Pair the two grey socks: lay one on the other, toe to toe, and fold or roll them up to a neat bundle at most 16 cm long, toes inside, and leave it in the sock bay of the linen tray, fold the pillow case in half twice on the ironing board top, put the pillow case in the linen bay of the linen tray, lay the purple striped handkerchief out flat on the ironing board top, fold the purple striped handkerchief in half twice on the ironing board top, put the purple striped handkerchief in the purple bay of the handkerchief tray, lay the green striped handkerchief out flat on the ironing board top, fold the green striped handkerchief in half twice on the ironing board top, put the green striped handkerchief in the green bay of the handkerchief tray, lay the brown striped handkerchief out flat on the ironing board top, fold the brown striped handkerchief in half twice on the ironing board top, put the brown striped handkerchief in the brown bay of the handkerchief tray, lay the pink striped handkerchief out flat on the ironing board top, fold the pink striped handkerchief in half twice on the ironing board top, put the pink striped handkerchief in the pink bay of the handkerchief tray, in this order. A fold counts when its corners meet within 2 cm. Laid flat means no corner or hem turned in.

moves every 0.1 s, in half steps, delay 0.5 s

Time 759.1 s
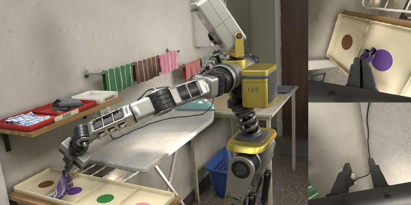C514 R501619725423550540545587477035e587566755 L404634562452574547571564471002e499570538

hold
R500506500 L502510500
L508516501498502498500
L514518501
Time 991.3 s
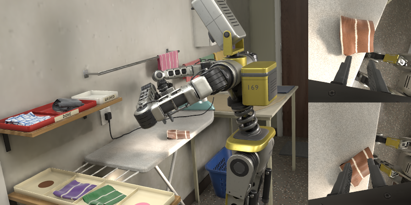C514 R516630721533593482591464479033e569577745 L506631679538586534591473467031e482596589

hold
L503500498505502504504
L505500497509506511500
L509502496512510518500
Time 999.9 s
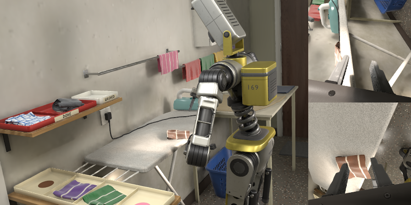C514 R543635718450586491587550493045e637575754 L532667677496524597484596475043e528629556

R512520492503496519500
R512522492505496518500
R510526493504496517500
R507526496502496518504
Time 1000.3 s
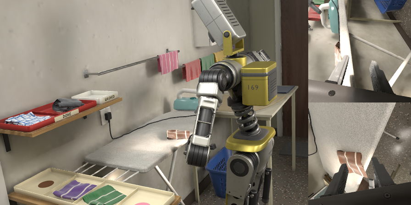C514 R549640716430571491571570498049e648571749 L532667677496524597484596475043e528629556

R505528497502498518500
R503544491503498519500
R501560487501496521500
R500554486501496516500
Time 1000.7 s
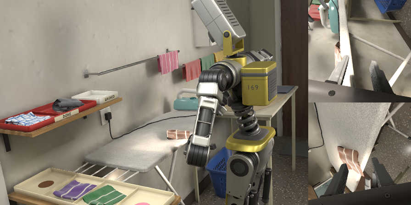C514 R553645714421560490560580502049e648573749 L532667677496524597484596475043e528629556

R499540487502498511500e475540502
R497522492502500506503
hold
R500500500500500500494
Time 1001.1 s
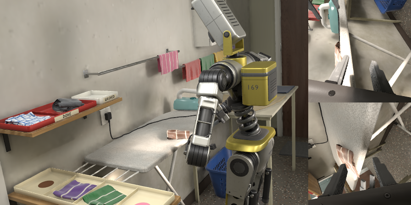C514 R554654712413549489548587504053e644581750 L532667677496524597484596475043e528629556

hold
hold
hold
hold
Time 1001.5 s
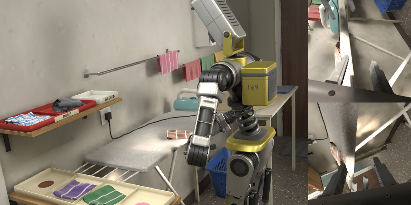C514 R553662710410542488542591506056e641587750 L532667677496524597484596475043e528629556

R501500502500500500475
hold
R500500500
R500500500500500500482
hold
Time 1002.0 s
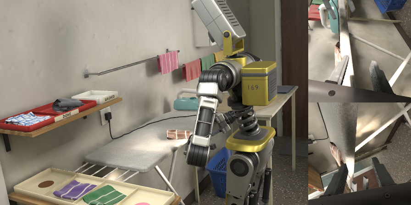C514 R553662710410542488542591506050e641587750 L532667677496524597484596475043e528629556

hold
hold
hold
hold
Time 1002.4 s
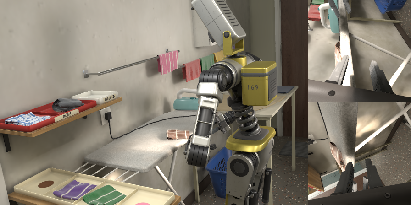C514 R553662710410542488542591506003e641587750 L532667677496524597484596475043e528629556

L500498500
L500494500500498500500
L500490500500496500500e507500496
L500488500500494500500
L501488502500494500500
L501488502500496500500
L501488502500496500500
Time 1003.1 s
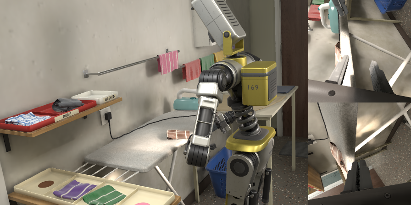C514 R553662710410542488542591506003e641587750 L532666677495524597484596475043e527628556

L501490502500494500500
L499490503500494500500
L500488504501494502500
L500490504501494502500
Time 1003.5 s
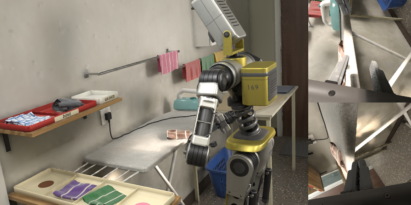C514 R553662710410542488542591506003e641587750 L532663677491525597485596474043e527628556

L502490503500492500500
L502490503500492500500
L500494504500494500500
L500496507
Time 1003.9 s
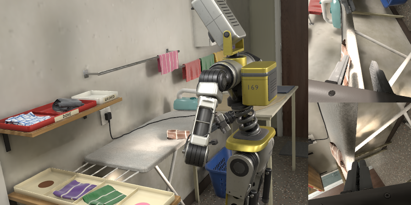C514 R553662710410542488542591506003e641587750 L532661678487524596486596474043e526628557

L499496510
L500496512500498500500
L500498512
L498498511
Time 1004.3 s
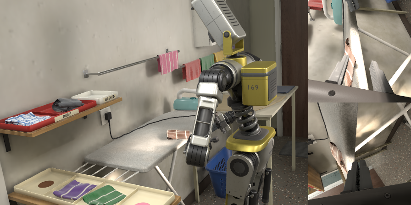C514 R553662710410542488542591506003e641587750 L532659679482524595487596473043e527629558

L497500509
L498500511
L499498513
L498498511
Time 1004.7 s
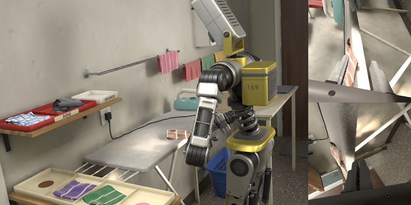C514 R553662710410542488542591506003e641587750 L533658681481524595488596473043e527630560

L499498510500500500493
L499496510
L499494510
L500494507
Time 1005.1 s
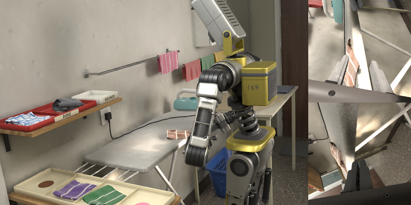C514 R553662710410542488542591506003e641587750 L532658683481524595488596473043e526631562

L500492507500500500494
L498490504
L498488501
hold
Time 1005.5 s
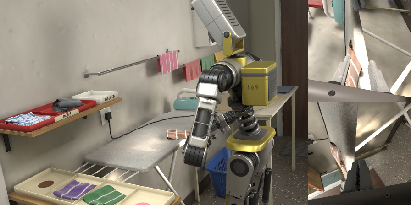C514 R553662710410542488542591506003e641587750 L532657686481524595488596473036e525632564

hold
hold
L497502499500500500492
L496502498500500500482
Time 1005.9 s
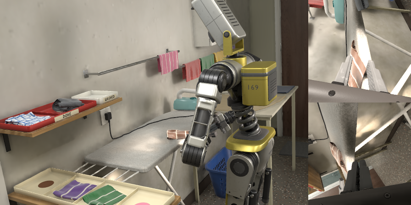C514 R553662710410542488542591506003e641587750 L531655687481524595488596473030e524631565

L496504498
L496504498500500500495
L496506498
L499508498500500500495
L499506498
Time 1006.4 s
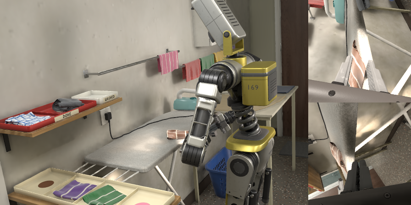C514 R553662710410542488542591506003e641587750 L531655686481524595488596473012e524631565

hold
hold
hold
L500502500
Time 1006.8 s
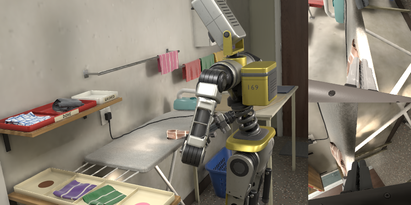C514 R553662710410542488542591506003e641587750 L530656686481524595488595473002e524631565

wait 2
L500496500497498499500
L499488503492498498500
L498482504489496498500
L498478504486498497500
L500478504485498495500
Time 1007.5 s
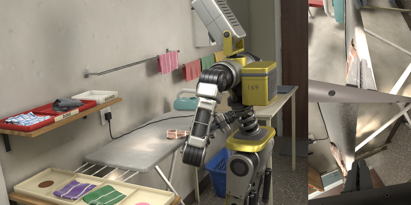C514 R553662710410542488542591506003e641587750 L530657686481524595488596473002e525631564

L500480504485496495500
L499480506487496494500
L497482507487496494500
L494482509487496494500
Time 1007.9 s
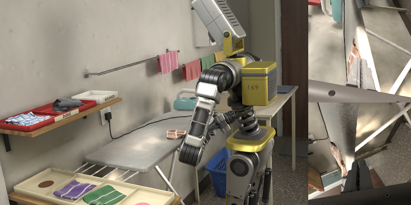C514 R553662710410542488542591506003e641587750 L530654686479530593490594467002e519630567

L492482510484496494500
L489484509484496494500
L491484508487496494500
L493490507490496495500
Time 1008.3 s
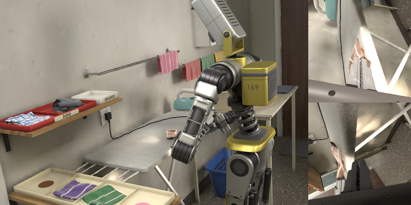C514 R553662710410542488542591506003e641587750 L530649687478541589494590457002e514629573

L496494505492498498500
L497498502
hold
hold
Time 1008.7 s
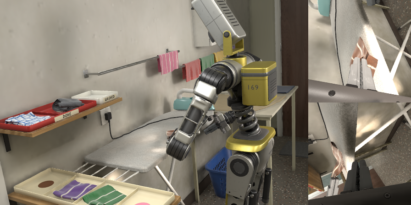C514 R553662710410542488542591506003e641587750 L528646689478552583499585447002e510628580

hold
hold
R498496497 L498498501499502498500
R494492494500498500500 L498498501499504498500
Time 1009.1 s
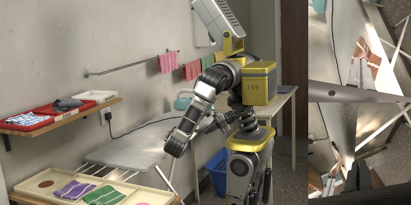C514 R553662710410542488542591506003e641587750 L527645690477556580501582443002e509628583

R494492494 L496496500500506500500
R494494494 L497496499500506500500
R496494493 L498498501499506498500
R495494492 L498498501499506498500
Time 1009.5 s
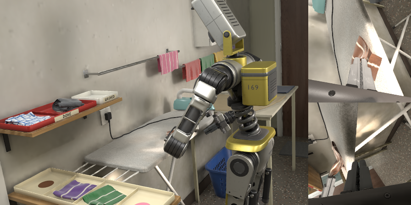C514 R553662710410542488542591506003e641587750 L527645690478556580501582443002e508627583

R495494492498498501500 L498498501498506501500
R495494492 L500498500498506501500
R495494492 L500498500499504498500
R495494492 L498498501499504498500
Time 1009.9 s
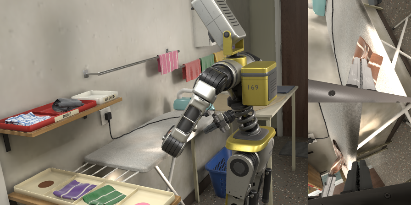C514 R552660708410542487542591506003e641587750 L527644690481556580499582442002e506626582

R495494492 L498498501500506500500
R493494490501498502500 L498498501500506500500
R492496491 L500498500498506501500
R492496491 L499498503497506499500
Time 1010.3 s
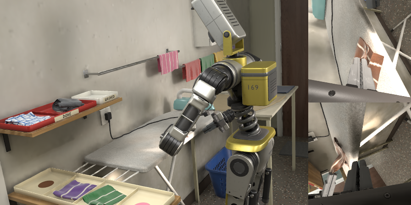C514 R551659707410542486541591506003e640587750 L526644691485557581497581442002e504624582

R492496491 L499498503499504498500
R493496493 L498498501500504500500
R495496492500498500500 L498498501500506500500
R493496490 L498498501499506498500
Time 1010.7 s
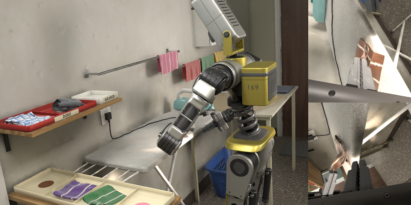C514 R550657705410541486541591506003e640588750 L526643691488558581495581442002e502622582

R492496491 L500500500497504499500
R492496491 L500500500498504501500
R493498493 L498498501
R491498494 L498498501500502500500
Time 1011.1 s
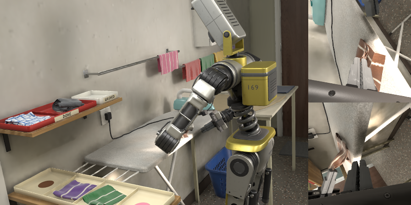C514 R548656703410541486541591507003e639589750 L526642691492558581492581441002e500620582

R491496494 L498498501500504500500
R493496493499498503500
R493498493 L500500500497504499500
R493500493
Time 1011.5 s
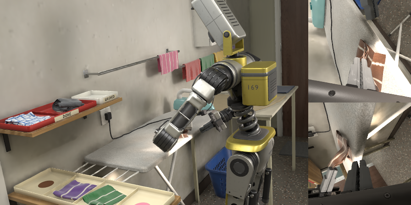C514 R546656701410541485541591507003e637591750 L526642691495559581491580441002e498619582

R491498494 L498498501500502500500
R491498494 L498498501500502500500
R491498494
R491498494500498500500 L500500500498502501500
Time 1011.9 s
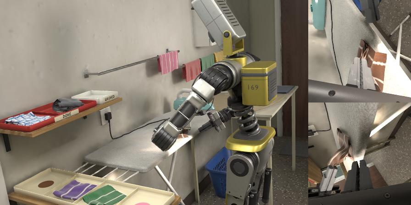C514 R545655699410540484540592507003e636592750 L526642691497559581489580441002e497618582

R490498492 L500498500
R490500492 L498498501500502500500
R491500494 L499498503500504500500
R492498495
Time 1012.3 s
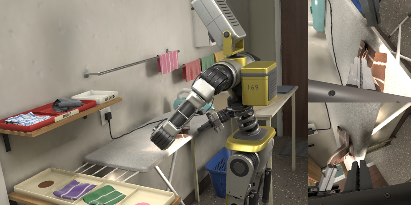C514 R543655698410540484539592507003e635594750 L525642692498560580488580441002e496617582

R491498494 L500500500499502498500
R491498494 L500500500499502498500
R491498494 L498498501
R491500494500498500500 L498500501498502501500
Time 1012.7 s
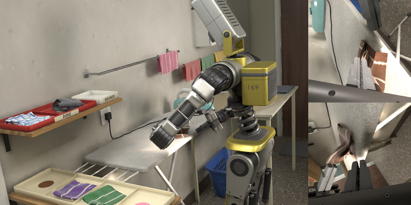C514 R541654696410540483539592507003e633595750 L525641692499560580487579441002e496616583

R491500494 L498500501
R490498495 L498500501500502500500
R490498495501500502495 L500498500500502500500
R491500494 L500500500500502500500
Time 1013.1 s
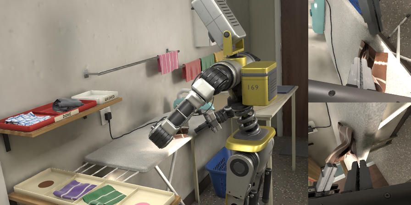C514 R539654695410540483539592507003e631597750 L525641692501560580486579440002e495615583

R491500494 L501500502500502500500
R490500495 L498500501498502501500
R488500496 L498498501497502499500
R488500496500498500500 L500500500499502498500
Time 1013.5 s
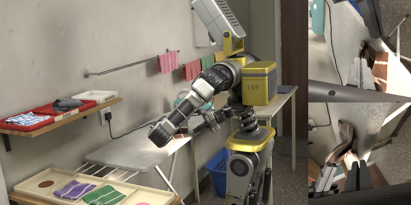C514 R536654694410540482539592508000e629598750 L525641692502561579485579440002e494614583

R490500495 L500500500500502500500
R490500492 L500500500500502500500
R490500495 L498498501500502500500
R491500497
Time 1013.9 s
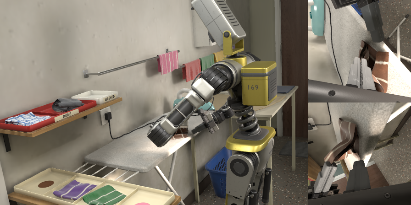C514 R534654692410540483539592508000e627600750 L525641692503561579484578440002e493614584

R491500497
R489500498
R489498498
R489498498e485500503
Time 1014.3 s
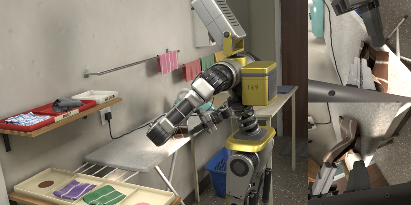C514 R532654691410539482539592508000e624601749 L525641692504561579484578440002e493613583

R491500497
R491500497
R489500498
R490500499
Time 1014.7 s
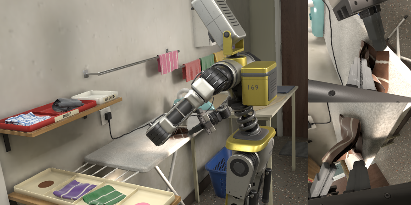C514 R529654690410539482539592508000e622602749 L524641693505561579483578440002e493613583

R490500499
R487500499
R487500499
R490500499
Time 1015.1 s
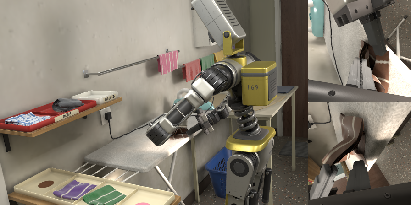C514 R527654690410540482539592508000e620602749 L524641693505561579483578440002e493613583

R490500499
R488500500
R488502500
R490504499
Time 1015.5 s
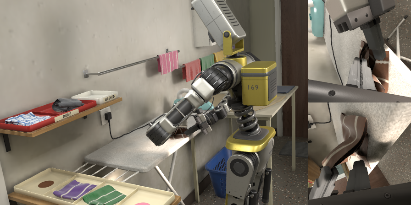C514 R525654689410540482539592508000e617603749 L524641693505561579483578440002e493613583

R490502499
R493502500
hold
hold
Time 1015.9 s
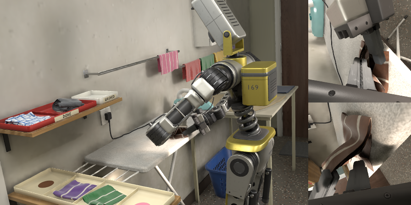C514 R522654689410539482539592508000e615604749 L524641693505561579483578440002e493613583

hold
R500502500
R499504498
R501506497
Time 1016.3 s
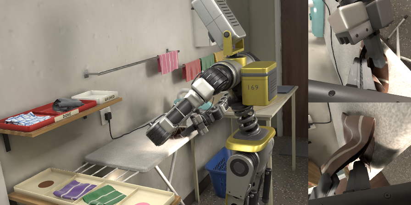C514 R520654689410539482539592508000e614604749 L524641693505561579483578440002e493613583

R501506497
R502506499
R501506502
R500500500
R500498500
hold
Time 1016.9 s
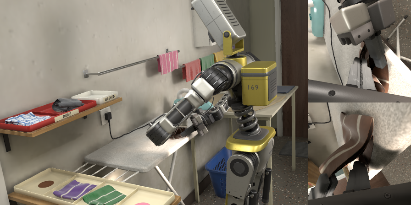C514 R520655689410539482539592508000e614605748 L524641693505561579483578440002e493613583

hold
hold
hold
hold
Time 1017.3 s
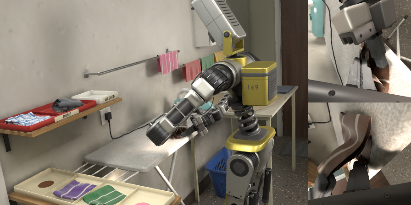C514 R520655689410539482538592508000e614605748 L524641693505561579483578440002e493613583

hold
R501498502
hold
R500500500
R500502500498500501500
hold
R501502497
R500504493
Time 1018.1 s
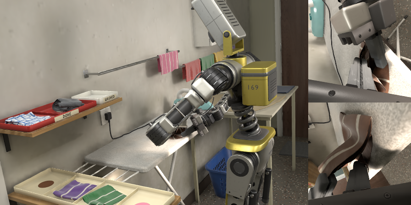C514 R520655689410540482539592508000e614605749 L524641693505561579483578440002e493613583

R500504493
R502504492
R502504492
R502504492
